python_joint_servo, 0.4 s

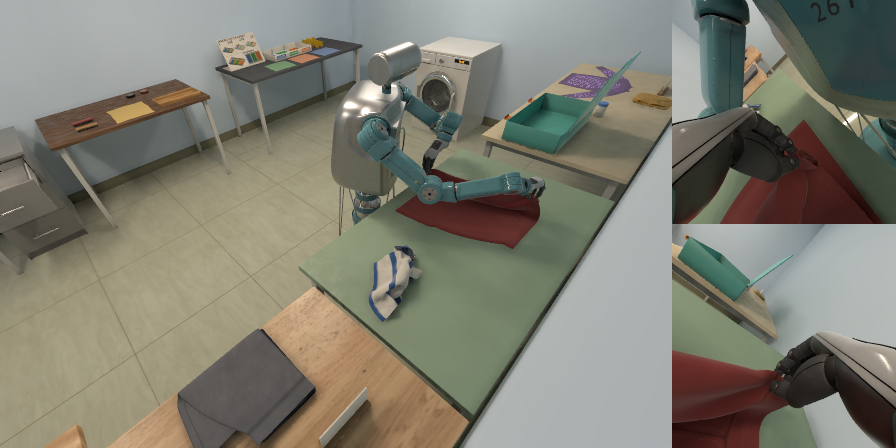R joints 56 9 -8 62 50 -59 -42, 712 -151 913, 31 27 -91, 70 58 41, 1, tips 18 41 123, 24 57 125, 5 57 125. L joints 63 5 -60 112 78 -90 -25, 298 -84 949, 0 0 -100, 48 88 0, 0, tips 19 -40 123, 25 -54 125, 5 -50 124. Torso joints 270. Base. Camera 300 -1349 1745, -26 70 -67, 96 29 -7
right.servo_j([0.984, 0.152, -0.133, 1.078, 0.881, -1.033, -0.730])
right.gripper.move(0.001)
right.move_thumb(0.018, 0.041, 0.123)
right.move_index(0.024, 0.057, 0.125)
right.move_middle(0.005, 0.057, 0.125)
left.servo_j([1.101, 0.079, -1.051, 1.948, 1.364, -1.579, -0.430])
left.gripper.move(0.000)
left.move_thumb(0.019, -0.040, 0.123)
left.move_index(0.025, -0.054, 0.125)
left.move_middle(0.005, -0.050, 0.124)
torso.move(0.270)
base.move(0.000, 0.000, 0.000)

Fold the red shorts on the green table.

right.servo_j([1.004, 0.130, -0.144, 1.040, 0.870, -1.010, -0.733])
right.gripper.move(0.000)
right.move_thumb(0.019, 0.063, 0.112)
right.move_index(0.020, 0.039, 0.117)
right.move_middle(0.005, 0.048, 0.120)
left.servo_j([1.101, 0.079, -1.051, 1.950, 1.365, -1.579, -0.429])
left.move_thumb(0.018, -0.065, 0.112)
left.move_index(0.019, -0.036, 0.117)
left.move_middle(0.005, -0.044, 0.120)
base.move(-0.006, -0.011, 0.000)
